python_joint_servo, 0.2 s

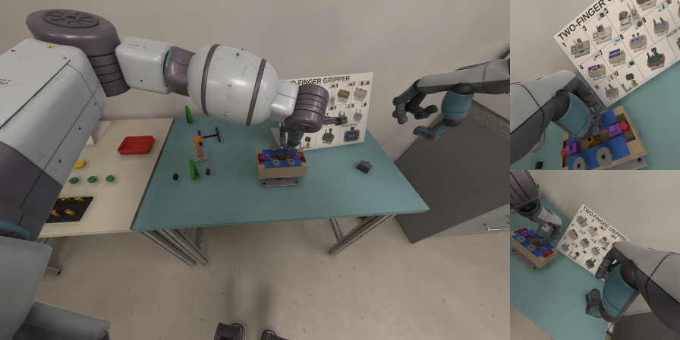R joints 124 77 -84 125 84 -66 25, 615 -299 299, 0 0 -100, 90 43 0, 13, tips 24 34 133, 26 82 135, 9 54 93. L joints 121 26 -104 114 54 -89 110, 686 -21 130, 2 1 -100, -95 -31 -2, 20, tips 22 -37 153, 34 -76 155, 9 -78 154. Torso joints 459. Base. Head 11 51. Camera 203 13 561, 62 12 -77, 18 -98 0
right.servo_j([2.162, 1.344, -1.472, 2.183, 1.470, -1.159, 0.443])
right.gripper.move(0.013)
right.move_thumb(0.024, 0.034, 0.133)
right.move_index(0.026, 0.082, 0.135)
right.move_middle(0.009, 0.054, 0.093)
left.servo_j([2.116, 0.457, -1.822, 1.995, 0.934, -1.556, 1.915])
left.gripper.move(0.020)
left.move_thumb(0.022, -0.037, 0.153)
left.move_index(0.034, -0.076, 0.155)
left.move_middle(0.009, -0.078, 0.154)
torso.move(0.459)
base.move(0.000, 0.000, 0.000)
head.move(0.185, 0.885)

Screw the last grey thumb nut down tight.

right.servo_j([2.169, 1.343, -1.467, 2.182, 1.474, -1.165, 0.443])
right.gripper.move(0.014)
right.move_index(0.025, 0.082, 0.135)
left.servo_j([2.144, 0.579, -1.849, 2.047, 0.884, -1.212, 1.502])
left.gripper.move(0.001)
left.move_thumb(0.024, -0.060, 0.145)
left.move_index(0.032, -0.065, 0.151)
left.move_middle(0.009, -0.067, 0.149)
torso.move(0.456)
